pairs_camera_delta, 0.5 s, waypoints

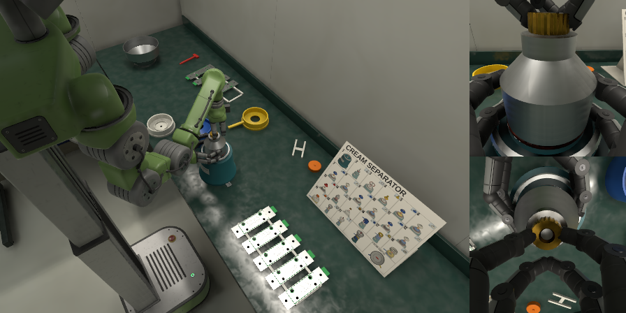R -68 -100 1233, 2 64 77, -18 -75 63, 20, tips 18 -18 145, 18 18 145, -18 3 146, -18 -4 146. L -89 -44 1289, 89 -28 35, 44 68 -58, 78, tips 18 47 147, 18 -47 147, -18 -47 146, -18 48 147. Base. Camera 1919, -2 -64 -77

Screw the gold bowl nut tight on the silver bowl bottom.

R: position x=+0 y=+6 z=-4 rotation rx=+0.3 ry=+14.1 rz=+16.9 grip=-15 thumb thumb_x=+0 thumb_y=+24 thumb_z=-11 index index_x=+0 index_y=-36 index_z=-20 middle middle_x=+0 middle_y=-38 middle_z=-28 ring ring_x=+0 ring_y=+36 ring_z=-26 | L: position x=+0 y=+0 z=+0 rotation rx=+0.0 ry=+0.1 rz=-0.1 grip=-15 thumb thumb_x=+1 thumb_y=-19 thumb_z=-2 index index_x=+0 index_y=+31 index_z=-5 middle middle_x=+0 middle_y=+31 middle_z=-5 ring ring_x=+0 ring_y=-33 ring_z=-5 | base forward=+0 left=+0 turn_left=+0.0
